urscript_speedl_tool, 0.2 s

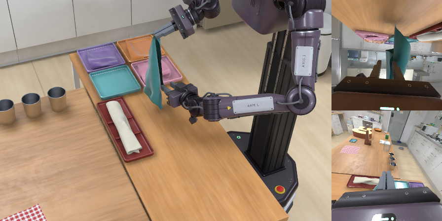R -3 991 1509, -88 41 -25, -39 -29 88, 2. L 40 1208 1482, -52 24 82, -84 0 -54, 30. Base. Camera 1339, 2 67 74, 100 -3 0

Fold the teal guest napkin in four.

speedl(in_tool([0.000, -0.001, 0.000, 0.00, 0.00, 0.00]), a=5) # right
rq_move(255) # right
speedl(in_tool([-0.001, 0.007, 0.044, 0.00, 0.00, 0.00]), a=5) # left
rq_move(184) # left
set_base([0.000, 0.000, 0.00])
